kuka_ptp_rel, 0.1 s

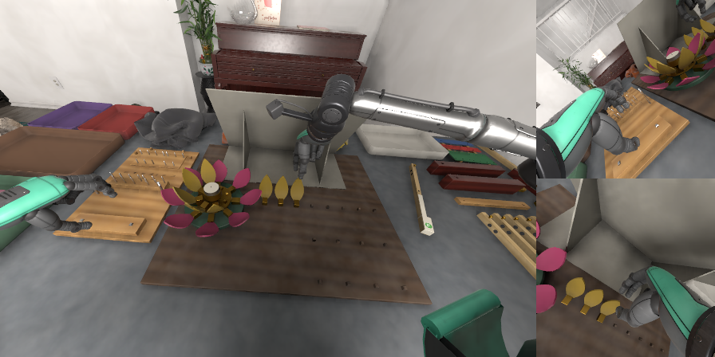R joints 109 67 -94 120 71 -84 75, 488 -237 108, -21 8 -97, 92 -33 -22, 24, tips 15 27 124, 24 66 125, 6 67 125, -10 40 66, -21 39 59. L joints 106 94 -107 127 97 -19 -16, 491 239 96, 33 -26 -91, -71 57 -42, 58, tips 15 -10 124, 24 -84 125, 6 -83 126, -10 -41 66, -21 -39 60. Torso joints 184. Base. Camera 172 -27 432, 67 -25 -70, -29 -95 6

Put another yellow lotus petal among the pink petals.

R: PTP_REL {A1 -0.15, A2 0.02, A3 -0.05, A4 -0.08, A5 -0.12, A6 0.16, A7 -0.04}
L: PTP_REL {A1 -0.06, A2 0.00, A3 -0.03, A4 0.06, A5 -0.20, A6 0.06, A7 0.15}
L: GRIP(58.8)
